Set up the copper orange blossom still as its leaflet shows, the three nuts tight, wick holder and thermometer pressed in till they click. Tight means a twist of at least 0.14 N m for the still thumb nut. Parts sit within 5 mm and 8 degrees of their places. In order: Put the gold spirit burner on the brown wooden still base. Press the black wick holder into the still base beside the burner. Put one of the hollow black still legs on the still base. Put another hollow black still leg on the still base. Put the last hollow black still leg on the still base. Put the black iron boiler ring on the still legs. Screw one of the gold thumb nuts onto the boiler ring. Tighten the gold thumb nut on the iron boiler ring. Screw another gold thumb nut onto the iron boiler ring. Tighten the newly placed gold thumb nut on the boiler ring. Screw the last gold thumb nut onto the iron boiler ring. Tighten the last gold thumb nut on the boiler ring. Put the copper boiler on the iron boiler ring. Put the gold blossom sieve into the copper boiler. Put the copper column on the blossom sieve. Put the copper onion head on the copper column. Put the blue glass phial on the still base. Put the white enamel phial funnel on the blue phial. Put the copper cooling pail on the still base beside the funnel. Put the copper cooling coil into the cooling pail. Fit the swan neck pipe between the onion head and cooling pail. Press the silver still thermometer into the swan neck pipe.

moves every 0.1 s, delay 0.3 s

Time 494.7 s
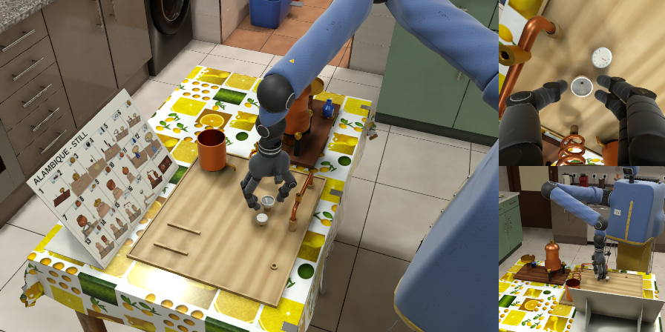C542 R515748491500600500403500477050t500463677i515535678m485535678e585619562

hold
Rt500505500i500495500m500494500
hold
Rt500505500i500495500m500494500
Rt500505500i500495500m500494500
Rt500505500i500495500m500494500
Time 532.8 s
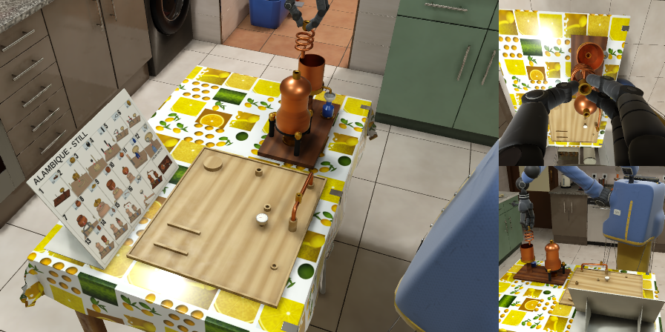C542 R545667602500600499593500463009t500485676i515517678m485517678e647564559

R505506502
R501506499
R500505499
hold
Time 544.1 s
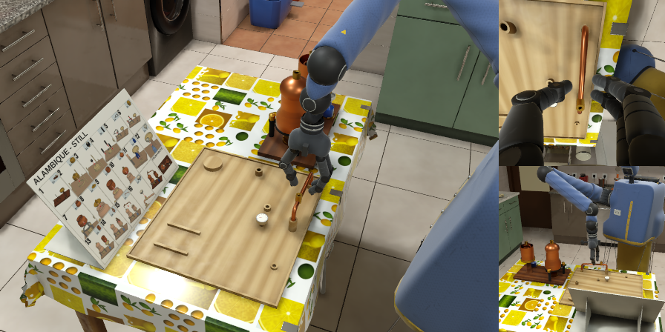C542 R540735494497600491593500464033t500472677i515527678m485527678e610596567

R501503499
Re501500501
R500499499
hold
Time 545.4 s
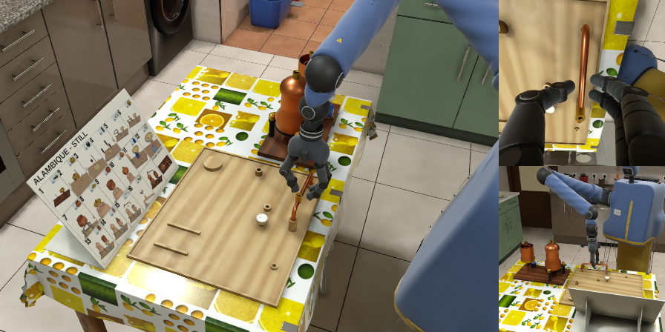C542 R540740494497600491593500464024t500477677i515523678m485523678e608599568

Rt500505500i500496500m500496500
Rt500505500i500496500m500496500
Rt500505500i500496500m500496500
Rt500501499i500501500m500499500
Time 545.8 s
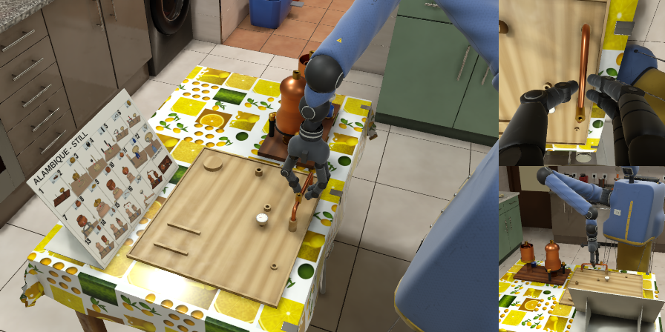C542 R540740494497600491593500464014t500483677i515519678m485519678e608599568

Rt500508496i500495498m500494498
Rt500516492i500488495m500489495
Rt500521490i500484493m500484493
Rt500519491
R500497498t500519491
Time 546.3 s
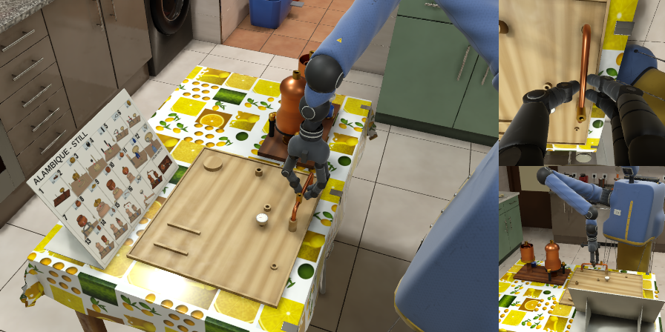C542 R540740494497600491593500464008t500486677i515517678m485517678e608599568

R500494498
R500490499i500485494
R500488499
R500488499
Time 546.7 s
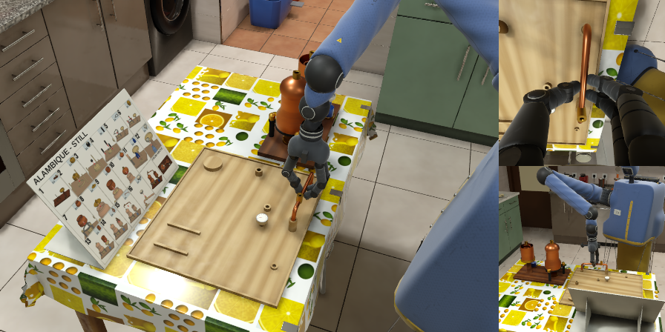C542 R540740494497600491593500464006t500487676i515516677m485516677e608599568

R500489499
R500487499
R500483499
R500478498e510486497
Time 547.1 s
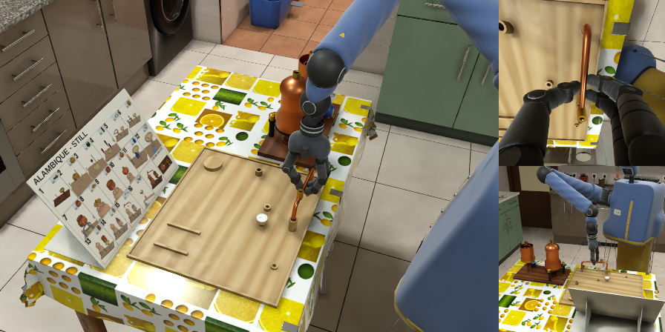C542 R540736494497600491593500464006t500488676i515516677m485516677e610596567

R500472498e512481496
R500467498e515480496
R500464499e517481496
R501465499e518482496
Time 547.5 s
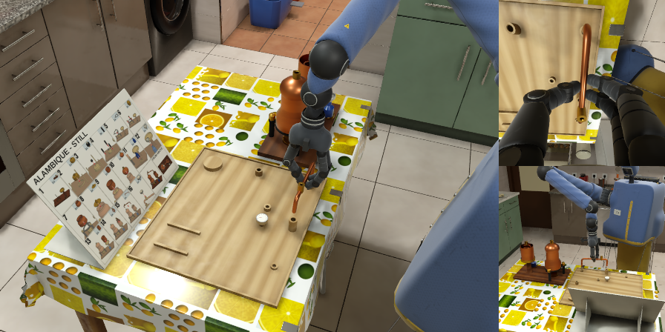C542 R540730494497600491593500464006t500488676i515516677m485516677e613592566

R501465499e517482495
R500465499e517482495
R501465500e517483496
R501466502e518485496
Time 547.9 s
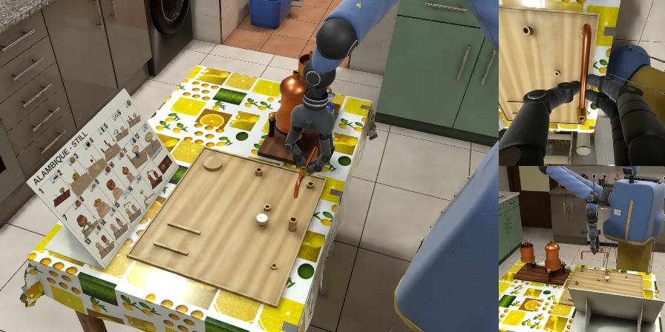C542 R540716494496600491593500464006t500488676i515516677m485516677e620582564

R500468503e517486496
R499471505e516488497
R499471509e516489497
R500473512e518491498
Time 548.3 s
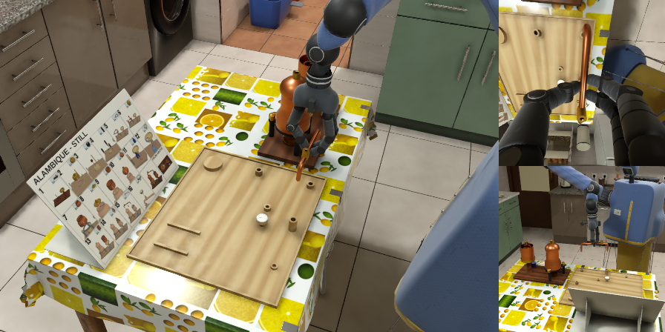C542 R541699495496600491593500464006t500488676i515516677m485516677e628574561

R500475516e519493499
R501477520e519494500
R501478523e519495501
R501482528e518497502
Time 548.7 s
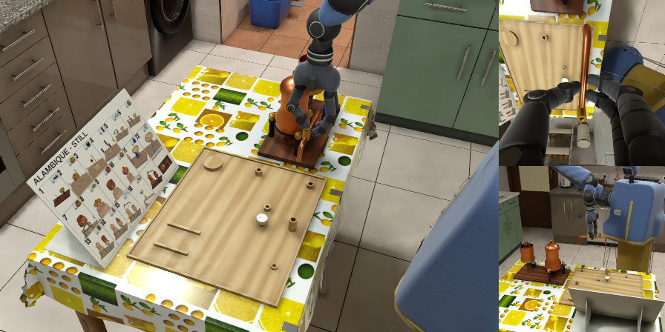C542 R541687499497600491593500464006t500488676i515516677m485516677e635568559

R502486532e518499503
R502487535e518501504
R503487536e517500503
R503487535e516499502
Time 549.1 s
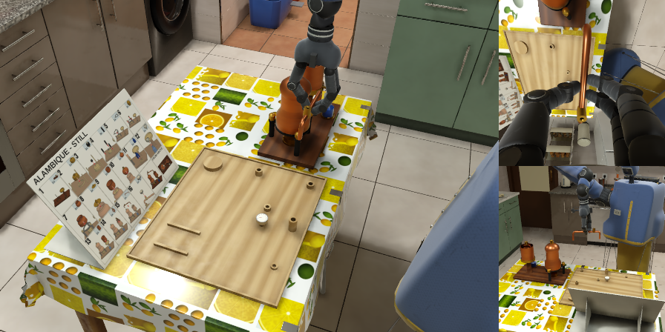C542 R541678510497600491593500464006t500488676i515516677m485516677e644566559

R503488535e513500502
R502490535e510501502
R501491535e508501501
R501493536e507501501
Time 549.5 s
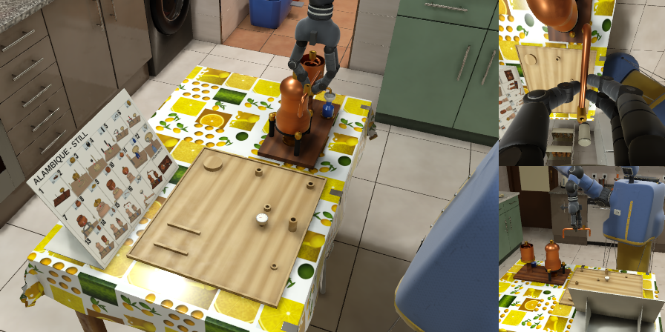C542 R543673527497599490593500464006t500488676i515516677m485516677e652566560

R502494536e506502502
R502496536e504502503
R502498537e502503503
R501499537e500504503
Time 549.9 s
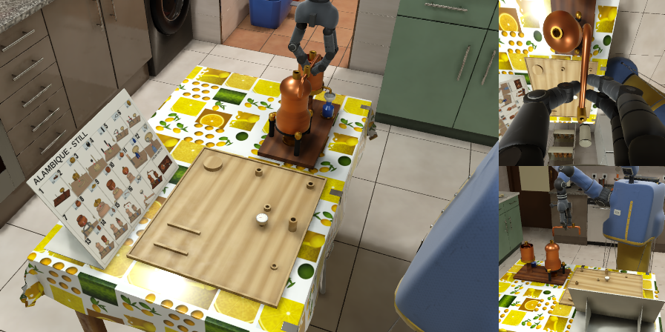C542 R543669543497599490593500464006t500488676i515516677m485516677e656566561

R500500536e498504503
R500500536e496504503
R501499537e496504503
R502499535e496504502
